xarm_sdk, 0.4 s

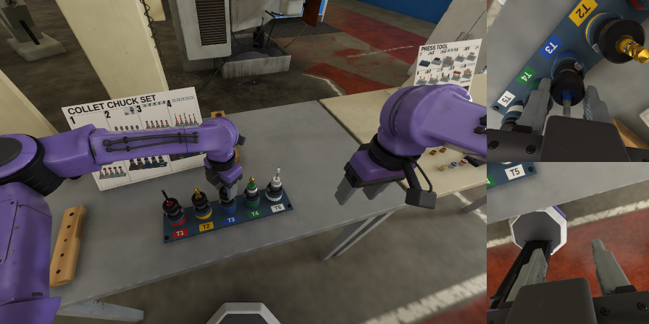R 356 -248 1104, 1 0 -100, 19 -98 0, 59. L 448 52 983, -1 -1 -100, 67 74 -1, 44. Base. Head 0 49. Camera 128 -1 1471, 66 0 -75, 0 -100 0
right.set_servo_cartesian([355.7, -248.0, 1103.6, 179.9, -0.4, 11.1])
right.set_gripper_position(535)
left.set_servo_cartesian([448.3, 51.9, 982.5, -179.2, -0.2, 137.9])
left.set_gripper_position(395)
base.move(0.0, 0.0, 0.0)
head.move(-0.1, 48.7)

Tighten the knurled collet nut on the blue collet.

right.set_servo_cartesian([355.8, -247.6, 1103.6, 179.9, -0.3, 11.1])
left.set_servo_cartesian([448.6, 51.9, 982.1, -179.3, -0.4, 150.4])
left.set_gripper_position(352)
